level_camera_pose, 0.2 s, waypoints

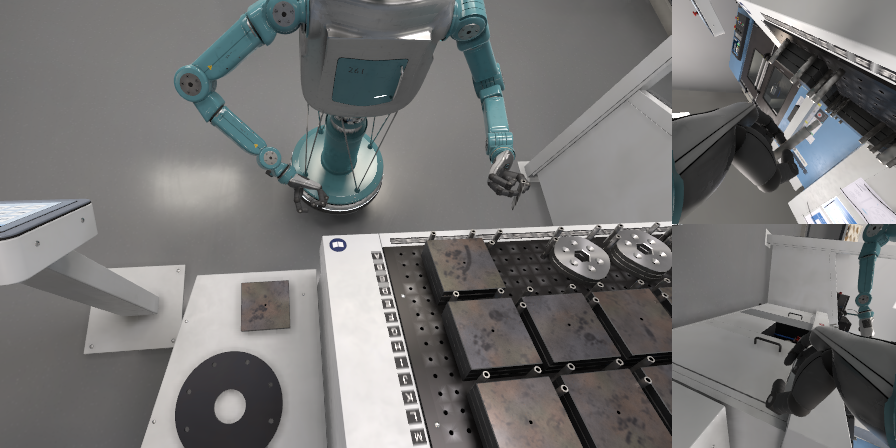R 41 1103 477, 23 57 -79, 96 0 28, 15, tips 17 26 106, 17 68 107, 6 44 74. L 554 791 418, 40 -44 -81, 92 12 38, 2, tips 18 -34 106, 19 -57 107, 6 -45 63. Base. Camera 1217, 9 92 37, 99 -10 0
R510776369523557421596500528015t500500500i500500500m500500500 L638698354540456419592512538002t500500500i500500500m500500500 B500500500

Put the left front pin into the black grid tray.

R510776369523557421596500528016 L635694350529461412595499531001t501492497i501508496
